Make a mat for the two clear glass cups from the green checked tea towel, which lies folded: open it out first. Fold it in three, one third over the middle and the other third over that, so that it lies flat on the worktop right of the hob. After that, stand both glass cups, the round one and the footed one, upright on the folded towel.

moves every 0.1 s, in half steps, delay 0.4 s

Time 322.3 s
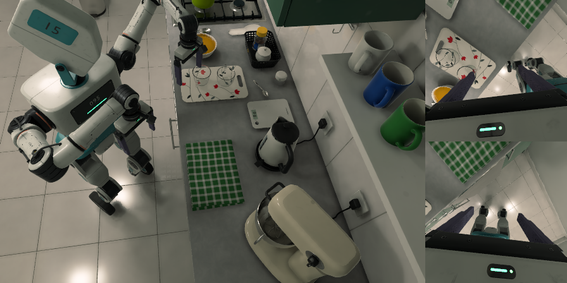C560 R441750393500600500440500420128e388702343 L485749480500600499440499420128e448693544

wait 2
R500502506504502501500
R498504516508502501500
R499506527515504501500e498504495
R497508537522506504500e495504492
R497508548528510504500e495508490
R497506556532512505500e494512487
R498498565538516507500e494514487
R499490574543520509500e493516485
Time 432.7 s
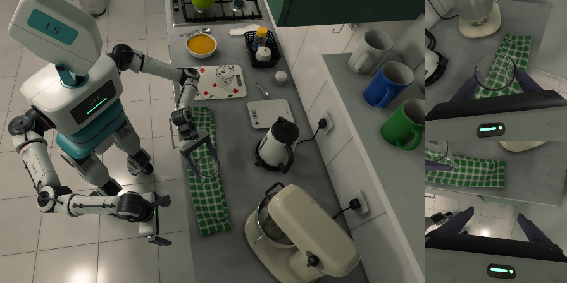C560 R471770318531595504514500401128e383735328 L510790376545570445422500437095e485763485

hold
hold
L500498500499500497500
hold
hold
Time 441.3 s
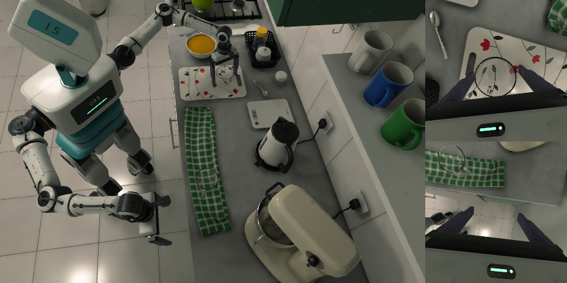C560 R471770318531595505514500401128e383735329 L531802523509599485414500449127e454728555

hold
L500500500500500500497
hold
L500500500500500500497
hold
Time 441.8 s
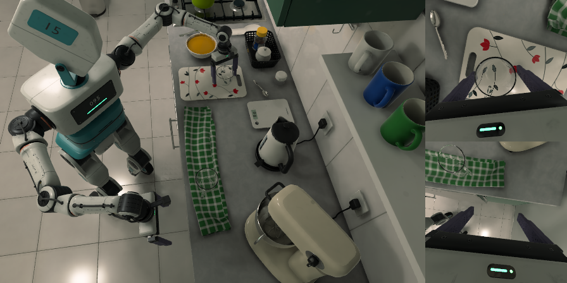C560 R471770318531595505514500401128e383735329 L531802523509599485414500449119e454728555

L500500500500500500497
hold
L500500500500500500497
hold
L500500500500500500497
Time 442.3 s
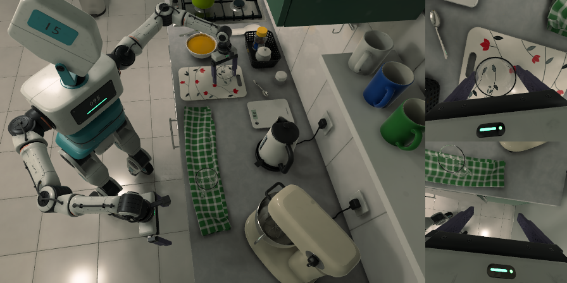C560 R471770318531595505514500401128e383735329 L531802523509599485414500449113e454728555

hold
L500500500500500500497
hold
L500500500500500500497
hold
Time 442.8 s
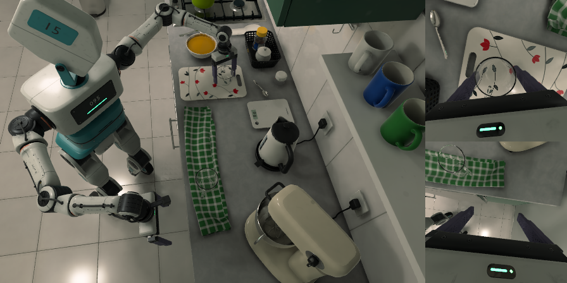C560 R471770318531595505514500401128e383735329 L531802523509599485414500449104e454728555

L500500500500500500497
hold
L500500500500500500497
hold
hold
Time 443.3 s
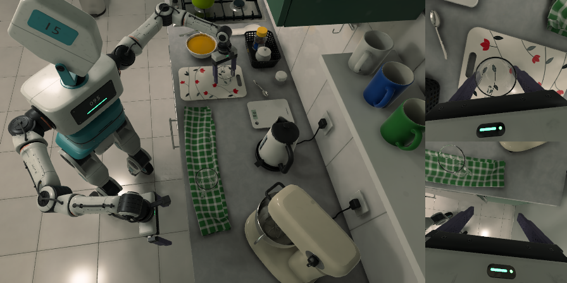C560 R471770318531595505514500401128e383735329 L531802523509599485414500449096e454728555

L500500500500500500497
hold
L500492500
L500482500
L502466501
L500458500
L500470500
L500488500
hold
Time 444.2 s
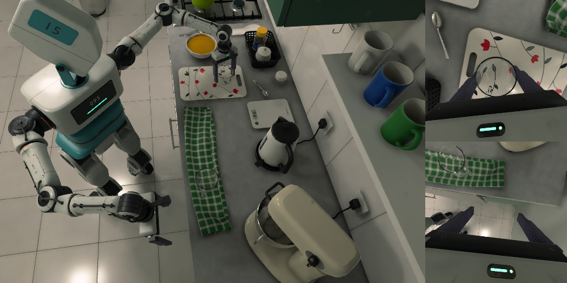C560 R471770318531595505514500401128e383735329 L531798523509599485414500449096e453728555

hold
L497498484
L493498468
L486500444
L481500423
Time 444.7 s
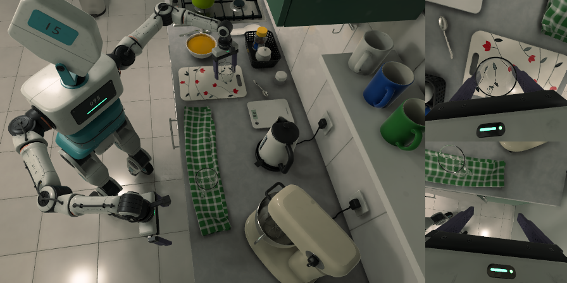C560 R471770318531595505514500401128e383735329 L531794523509599485414500449096e453728555

L478498407
L476498402
L477498400
L477498400
L477498400
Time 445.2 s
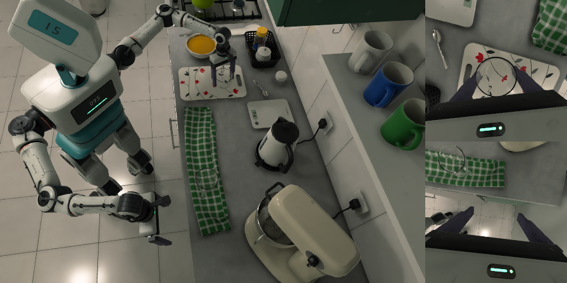C560 R471770318531595505514500401128e383735329 L527794506509599486414500449096e456730554

L477496400e546534461
L477498400e548532449
L477498400
L475500399
L477498400
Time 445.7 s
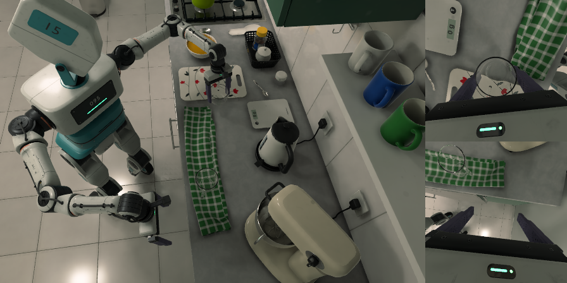C560 R471770318531595504514500401128e383735329 L521794479509599486414500449096e467739545

L477496400
L477498400
L477498400
L477498400e530510417
L476498402
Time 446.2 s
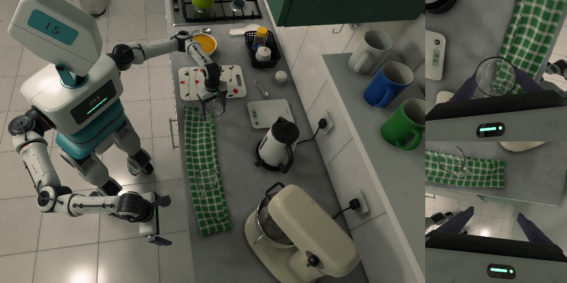C560 R471770318531595504514500401128e383735329 L514793451508599486414500449096e479748527

L476498402
L476498402
L479500405
L482510421
L487520442
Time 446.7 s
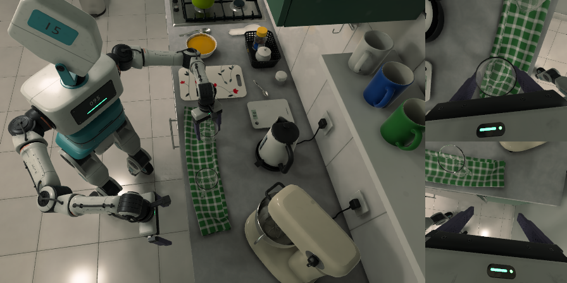C560 R471770318531595504514500401128e383735329 L507793424508599486414500449096e487752503

L492528469
L496532488
L499530497
L500522500
L500514500
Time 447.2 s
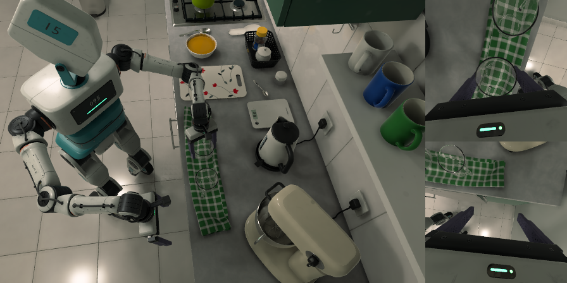C560 R471770318531595505514500401128e383735329 L503797405508599486414500449096e487754486

L500506500
hold
hold
L500504500500500500532
hold
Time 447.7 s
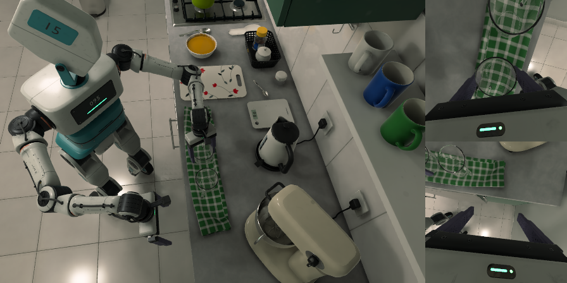C560 R471770318531595505514500401128e383735329 L503803405509599485414500449096e487757486

hold
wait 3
L500496500
L500488500
L500476500
L500456500
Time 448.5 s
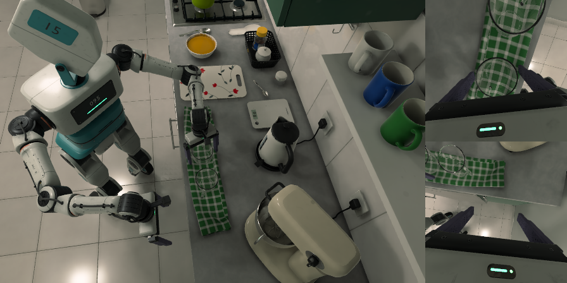C560 R471770318531595505514500401128e383735329 L503803405509599485414500449128e487757486

L500438500
L497430503e508458495
L495428509e511440506
L487432525500498500500e509438527
L474436542498494499500e507440541
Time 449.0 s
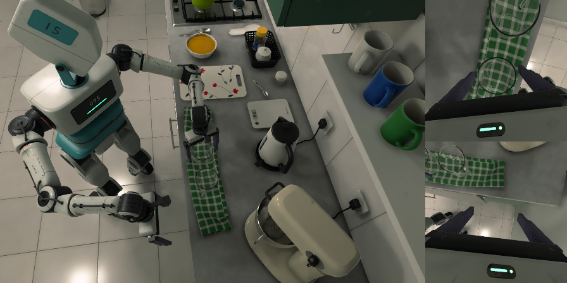C560 R471770318531595505514500401128e383735329 L503796405509599485414500449128e488753485

L464442557498492499500e502448558
Re500502500 L456446569498492499500e496450569
L454450575498490499500e491458571
Re498496499 L452454578499490502500e486462574
L452466580501490503500e482472572
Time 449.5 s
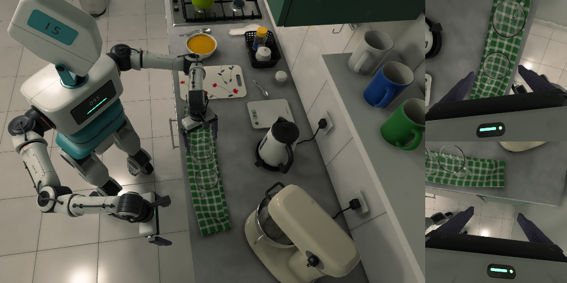C560 R471770318531595505514500401128e383735329 L499777412510598484415500447128e490738494

L448474583503490503500e480480567
L446484589505490504500
L448490590506490506500
L452494587506490506500
L457494578505492504500
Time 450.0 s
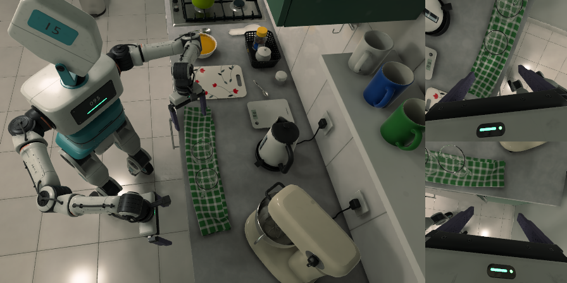C560 R471770318531595505514500401128e383735328 L486765433512598484421500439128e486729514

L466494560505494504500
L477496539505496504500
L489500517503498503500
hold
L500500500
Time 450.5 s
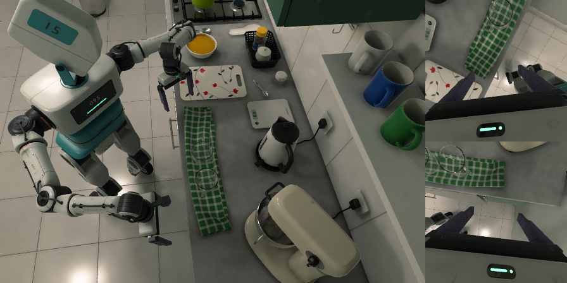C560 R471770318531595505514500401128e383735328 L473763455511599488426500432128e478729530

hold
hold
hold
hold
hold
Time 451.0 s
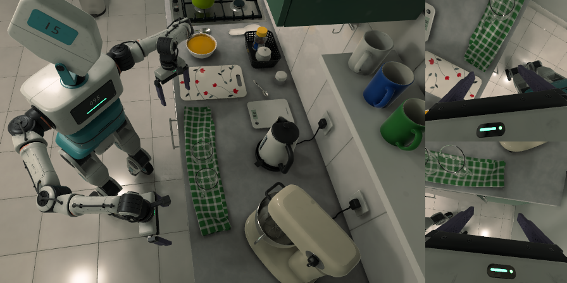C560 R471770318531595505514500401128e383735328 L471762459509599490427500431128e477729532

hold
hold
hold
hold
hold
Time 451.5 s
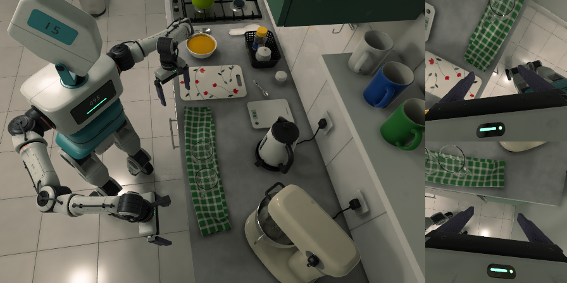C560 R471770318531595505514500401128e383735328 L471762459509599490427500431128e477729532

done
